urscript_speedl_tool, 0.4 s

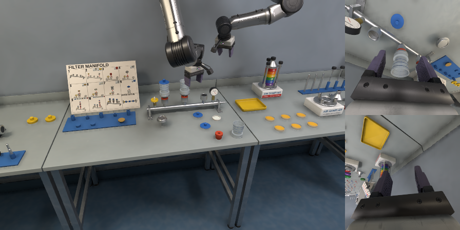R 299 388 1308, 23 91 35, -83 0 55, 53. L 108 508 1180, -5 100 8, -81 1 -59, 72. Base. Camera 732, -1 52 85, 100 1 0

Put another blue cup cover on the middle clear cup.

speedl(in_tool([0.000, 0.000, 0.000, 0.00, 0.00, 0.00]), a=5) # right
rq_move(110) # right
speedl(in_tool([0.077, -0.029, 0.106, 0.08, -0.23, 0.55]), a=5) # left
rq_move(156) # left
set_base([0.000, 0.000, 0.000])
